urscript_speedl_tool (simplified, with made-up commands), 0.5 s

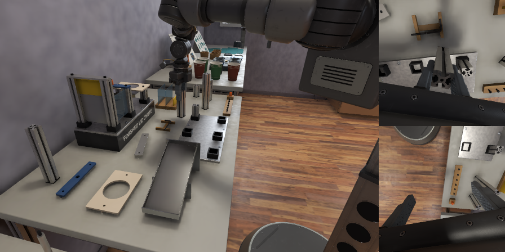R 294 144 1029, 0 100 0, -100 0 -9, 110. L -36 353 943, -1 100 1, 55 0 84, 30. Base. Camera 1301, 0 47 88, 100 -1 0

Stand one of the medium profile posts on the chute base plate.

right: speedl(in_tool([0.000, 0.000, 0.000, 0.00, 0.00, 0.00]), a=5)
right: rq_move(0)
left: speedl(in_tool([-0.135, -0.125, -0.003, 0.01, 0.01, -0.58]), a=5)
left: rq_move(255)
set_base([0.000, 0.000, 0.000])
